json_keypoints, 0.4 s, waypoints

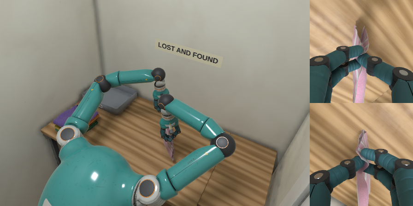R 413 -127 999, 11 -12 -99, -68 71 -17, 0, tips 0 -4 142, 12 7 144, -12 6 144. L 572 24 1000, 10 -12 -99, 69 -71 16, 0, tips 0 3 142, 12 -5 144, -12 -7 145. Base. Camera -332 -502 1885, 65 42 -63, 57 -82 4
{"right": {"points": [399.9, -112.2, 1117.2, 419.9, -134.2, 1000.5, 406.3, -120.0, 997.2], "thumb": [0.0, -3.9, 141.7], "index": [11.5, 7.1, 144.1], "middle": [-11.5, 6.2, 144.2]}, "left": {"points": [559.4, 38.8, 1118.9, 578.5, 16.9, 1002.1, 564.8, 31.1, 998.9], "thumb": [0.0, 3.2, 141.6], "index": [11.5, -5.4, 144.2], "middle": [-11.5, -7.0, 144.6]}, "base": [0.0, 0.0, 0.000]}

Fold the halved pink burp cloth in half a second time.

{"right": {"points": [378.9, -103.1, 1117.5, 397.6, -135.4, 1003.0, 387.8, -118.5, 998.5], "thumb": [0.0, 17.6, 127.8], "index": [11.5, -10.7, 135.0], "middle": [-11.5, -11.9, 135.0]}, "left": {"points": [569.6, 6.6, 1117.5, 588.1, -25.3, 1002.9, 578.4, -8.5, 998.4], "thumb": [0.0, -17.4, 128.4], "index": [11.5, 11.5, 135.0], "middle": [-11.5, 11.9, 135.2]}}
